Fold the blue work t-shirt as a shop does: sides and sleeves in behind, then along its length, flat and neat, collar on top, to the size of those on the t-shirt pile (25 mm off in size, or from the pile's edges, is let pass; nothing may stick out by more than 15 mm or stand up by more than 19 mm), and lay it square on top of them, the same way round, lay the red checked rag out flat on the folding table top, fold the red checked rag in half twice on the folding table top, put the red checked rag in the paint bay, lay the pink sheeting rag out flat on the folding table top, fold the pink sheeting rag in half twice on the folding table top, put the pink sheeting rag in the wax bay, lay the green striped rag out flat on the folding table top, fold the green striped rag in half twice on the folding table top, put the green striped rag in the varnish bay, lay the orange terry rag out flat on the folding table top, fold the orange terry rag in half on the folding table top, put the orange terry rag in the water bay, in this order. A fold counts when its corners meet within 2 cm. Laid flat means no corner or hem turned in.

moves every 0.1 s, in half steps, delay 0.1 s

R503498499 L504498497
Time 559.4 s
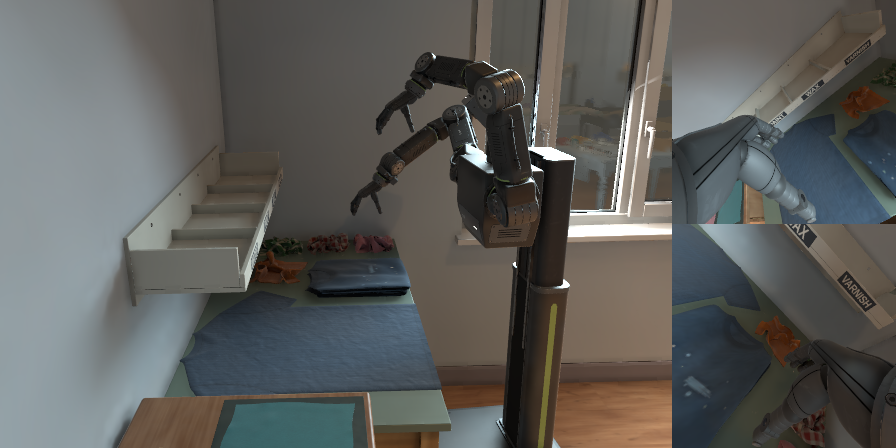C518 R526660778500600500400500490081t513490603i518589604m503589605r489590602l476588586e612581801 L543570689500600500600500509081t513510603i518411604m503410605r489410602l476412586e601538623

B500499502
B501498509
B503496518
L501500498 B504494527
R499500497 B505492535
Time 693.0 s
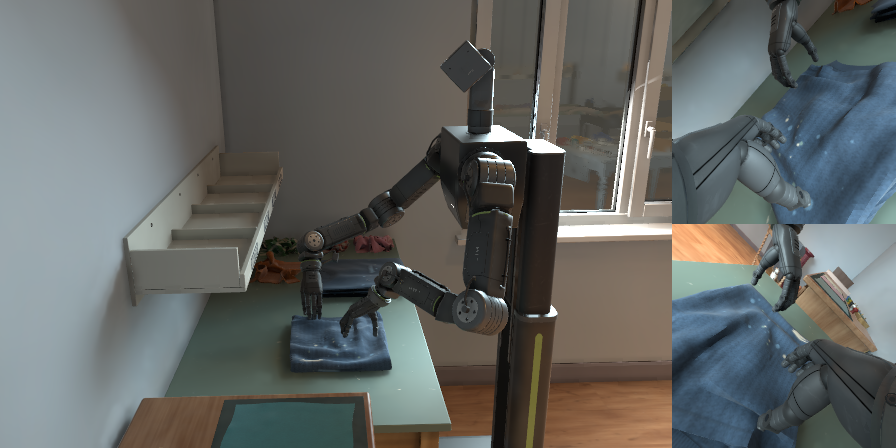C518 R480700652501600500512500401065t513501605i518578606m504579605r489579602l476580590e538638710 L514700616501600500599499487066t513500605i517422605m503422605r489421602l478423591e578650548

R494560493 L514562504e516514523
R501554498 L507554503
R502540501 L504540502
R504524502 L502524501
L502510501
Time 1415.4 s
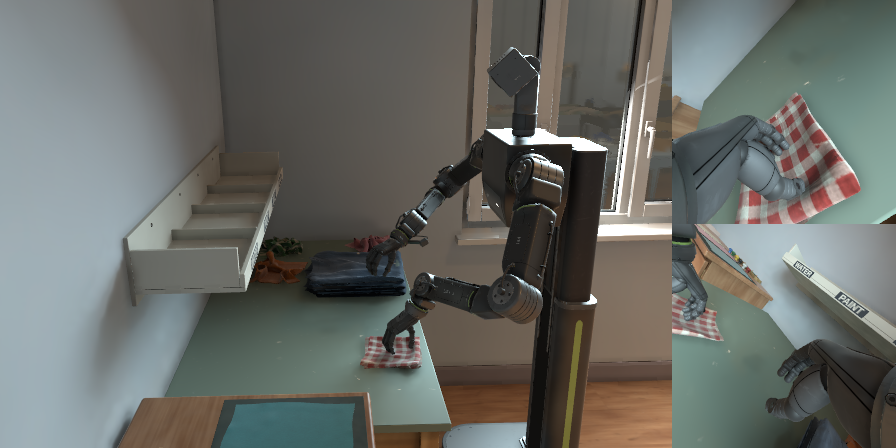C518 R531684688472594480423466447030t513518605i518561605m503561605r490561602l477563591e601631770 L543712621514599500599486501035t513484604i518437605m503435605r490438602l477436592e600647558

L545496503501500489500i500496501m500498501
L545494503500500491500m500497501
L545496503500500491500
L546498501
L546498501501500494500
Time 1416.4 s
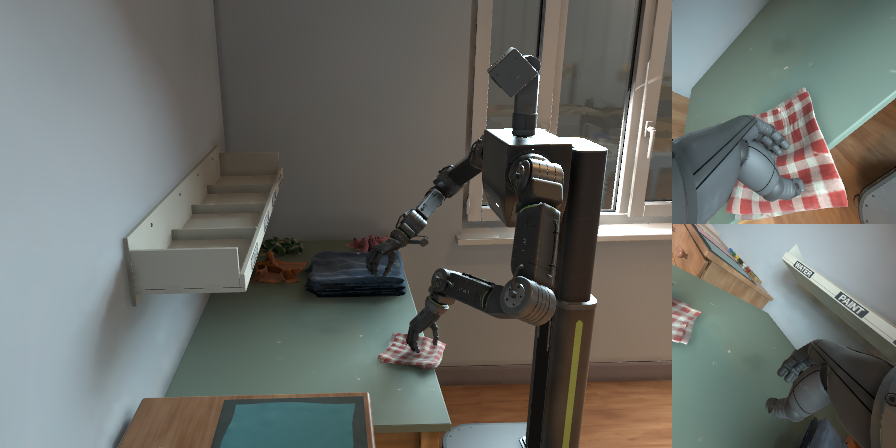C518 R531684688472594480423466447030t513518605i518561605m503561605r490561602l477563591e601631770 L559711622523597500597477501040t512487604i518434605m503434606r490434602l477432592e606647555

L509502500
hold
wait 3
Lm501500499
L507504499
L512504499
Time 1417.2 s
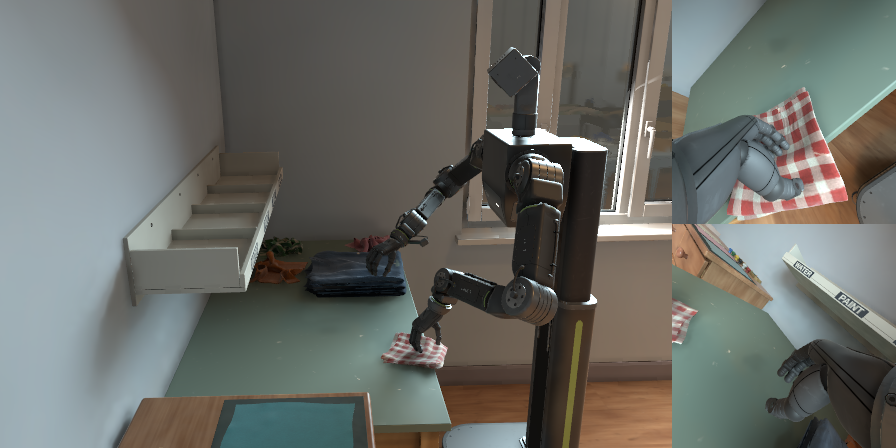C518 R531684688472594480423466447030t513518605i518561605m503561605r490561602l477563591e601631770 L560711622524597500597476501040t512487604i518435605m504435605r490434602l477432592e606648555

L516504499
L517502497m499500501
L516502499
L514502498
hold
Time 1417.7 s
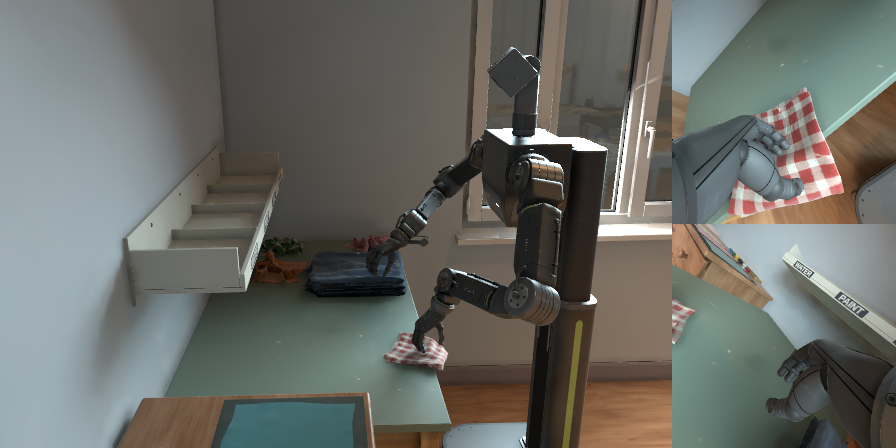C518 R531684688472594480423466447030t513518605i518561605m503561605r490561602l477563591e601631770 L563711622523597500597477501040t512487604i517435605m503434605r490434602l477432592e608647555

hold
hold
Li500499500
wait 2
Li501500500
L504496497t500506501i501494500m500493500r500494500l500494500
L506482496t500511500i501486499m500486499r500488500l501492499
L511474496500502504500t501516500i501479499m500479499r500485500l501489497
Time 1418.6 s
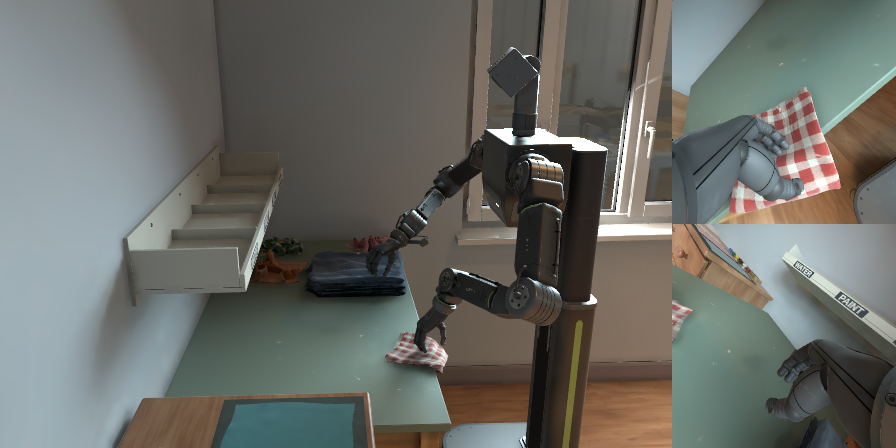C518 R531684688472594480423466447030t513518605i518561605m503561605r490561602l477563591e601631770 L564711622524597500597476501045t512489605i518432605m503432605r490431603l476429592e608647554

L518474495500506513500t501517499i500479498m500479499r500485499l500488496
L523482493502508523500i499490499m500489500
L523488493502510529500i499499500m500498500r500493500
L520492494503510532500r500496500l500497498
L519496493502510534500
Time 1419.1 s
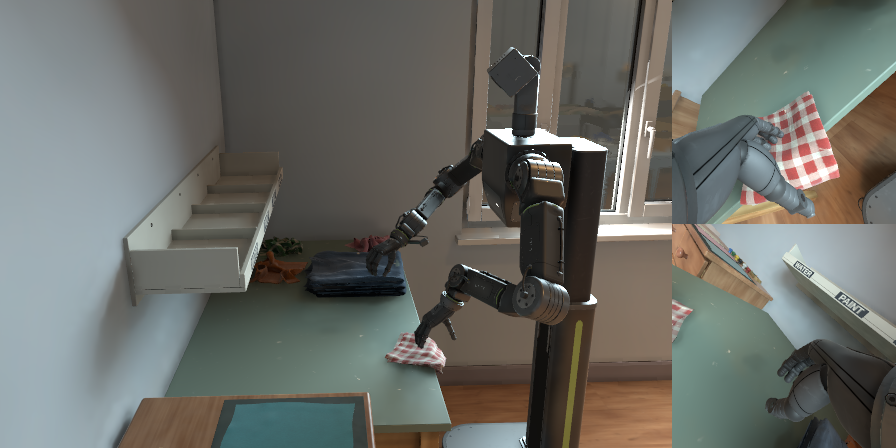C518 R531684688472594480423466447030t513518605i518561605m503561605r490561602l477563591e601631770 L567707621511599500599489497081t513508604i518412604m503411605r490413602l477415588e614645550

L516496494504510535500l500498499
L516498494503510537500
L514498493503510537500
L511502494505508537500
L508504493505508536500
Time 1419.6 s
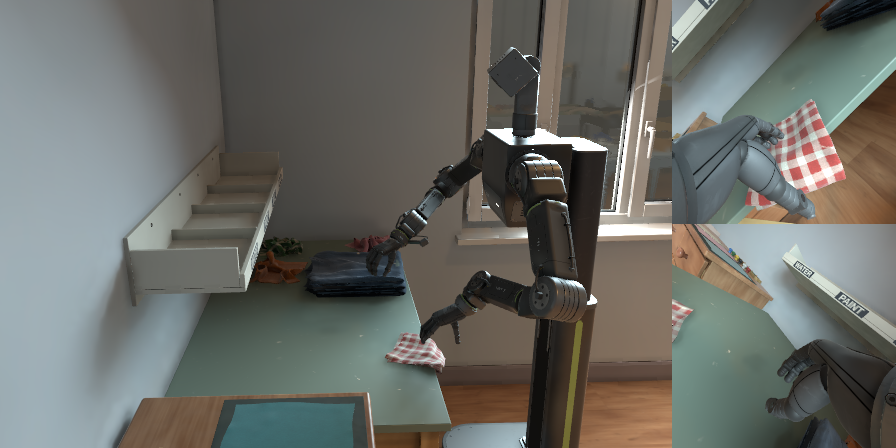C518 R531684688473594480423466447030t513518605i518561605m503561605r490561602l477563591e601631770 L569706619483599502598517489081t513509604i518413604m503412605r490412602l476413586e621643547

L506508492505508536500e522494495
L504510491505508536500e519496498
L504514491505508536500e517500501
L504518491505508536500
L506520492507508536500
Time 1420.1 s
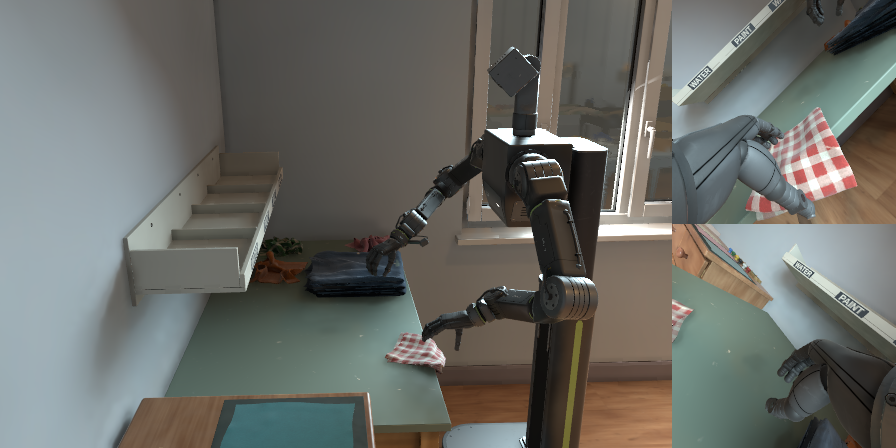C518 R531684688473594480423466447030t513518605i518561605m503561605r490561602l477563591e601631770 L568708618459591507590541485081t513509604i518413604m503412605r490412602l477413586e626642547

L505520494508510535500
L505518494508510535500
L503518495506510534500
L503518495508508535500
L500518496508508535500
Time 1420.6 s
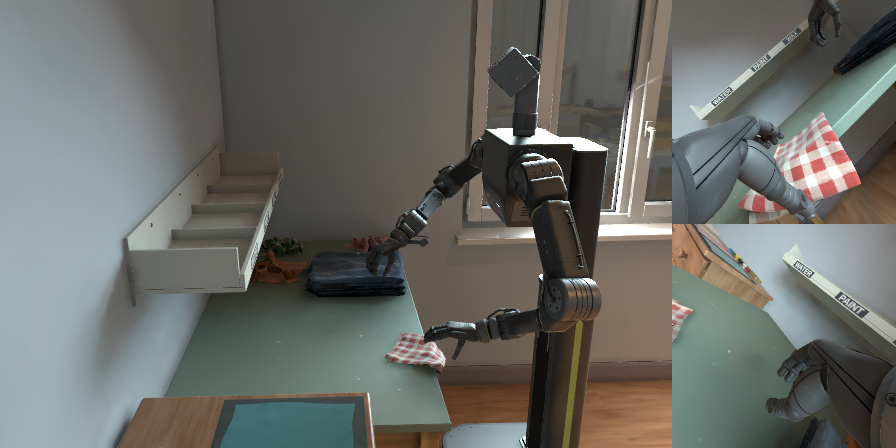C518 R531684688473594480423466447030t513518605i518561605m503561605r490561602l477563591e601631770 L568712617439578514576563482081t513509604i518413604m503412605r490412602l477413586e628645550

L497518496510508536500
L495518497510506536500
L490518498510506536500
L492514498509504528500
L496508498505504518500
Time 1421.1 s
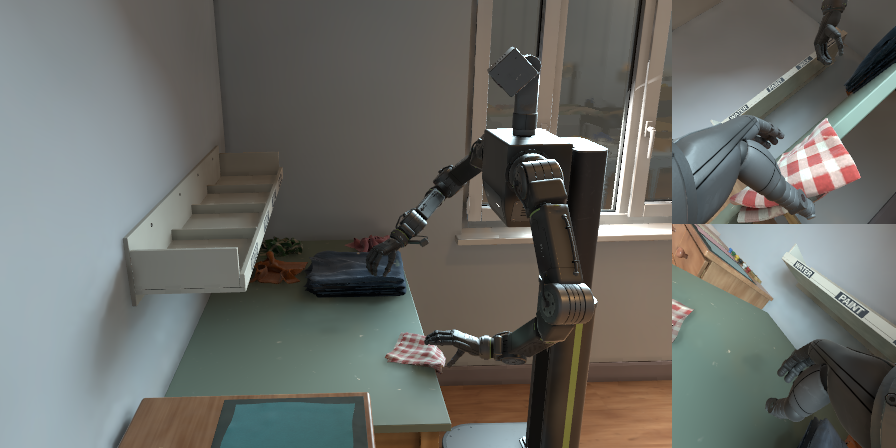C518 R531684688473594480423466447030t513518605i518561605m503561605r490561602l477563591e601631770 L566715616422559522557581484081t513509604i518413604m503412605r490412602l477413586e626651557

L500504500
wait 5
L501500498
hold
hold
L503502499e511504505
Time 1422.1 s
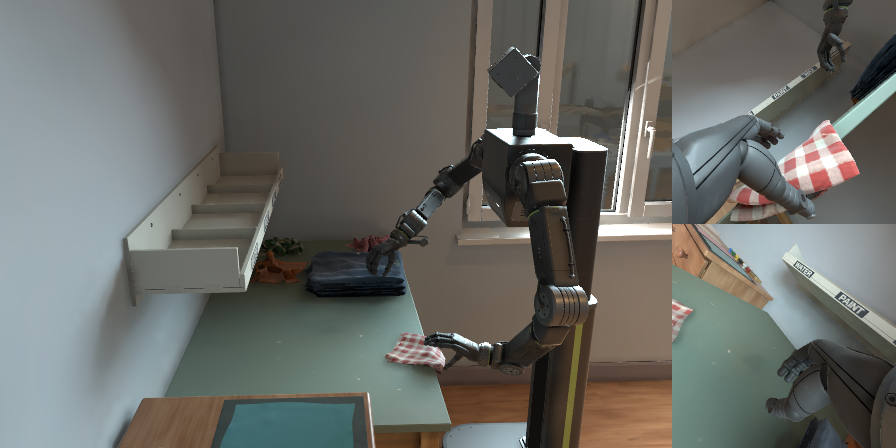C518 R531684688473594480423466447030t513518605i518561605m503561605r490561602l477563591e601631770 L566715616421556523554583484081t513509604i518413604m503412605r490412602l477413586e625652558

L504506500501498503500e515508511
L505512498502498505500e518512519
L508516497503496508500e515516525
L508520497504496511500e514522535
L508524497504494515500e512526545
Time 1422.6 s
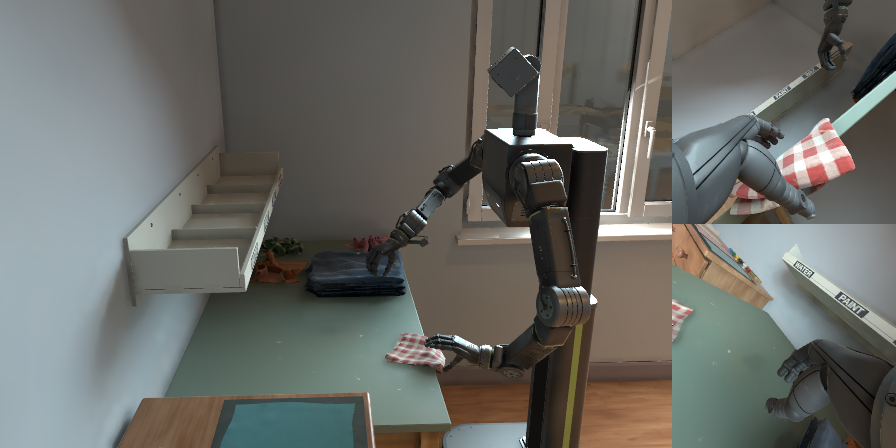C518 R531684688473594480423466447030t513518605i518561605m503561605r490561602l477563591e601631770 L566718616418553523551585486081t513509604i518413604m503412605r490412602l477413586e628654562

L504520500505494518500e511528552
L497514501505496522500e509530557
L488508503506498520500e511526556
L481504502505498518500e514524555
L479500503504498515500e513518548
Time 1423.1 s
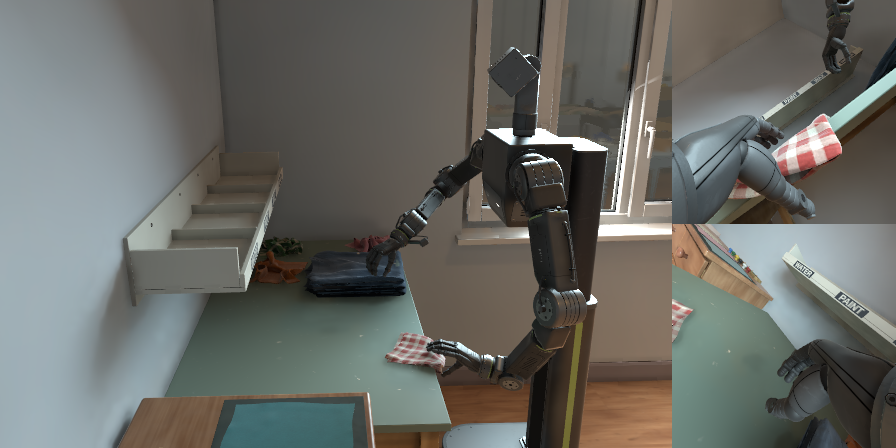C518 R531684688473594480423466447030t513518605i518561605m503561605r490561602l477563591e601631770 L565720616412541523540591490081t513509604i518413604m503412605r490412602l477413586e630660573

L481496502503500512500e509514537
L486488502e510504516
L494480499
L500474500
L503470499
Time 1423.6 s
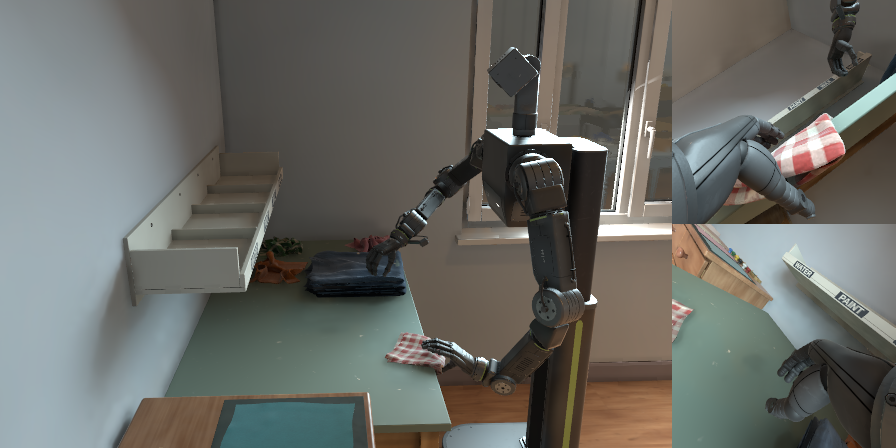C518 R531684688473594480423466447030t513518605i518561605m503561605r490561602l477563591e601631770 L562718616409535523534594492081t513509604i518413604m503412605r490412602l477413586e633661576

L502470501
L504472500
L504474500
L506478501
L504484500
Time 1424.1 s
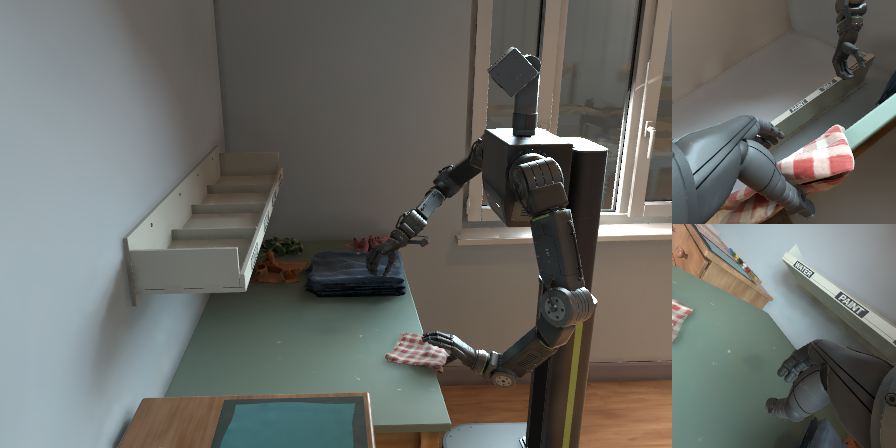C518 R531684688473594480423466447030t513518605i518561605m503561605r490561602l477563591e601631770 L562712616409535523534594492081t513509604i518413604m503412605r490412602l477413586e636658571

L504488500
hold
hold
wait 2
L503502499499500502500t500492501i500508501m500506501r500505500l500503502
L504504500
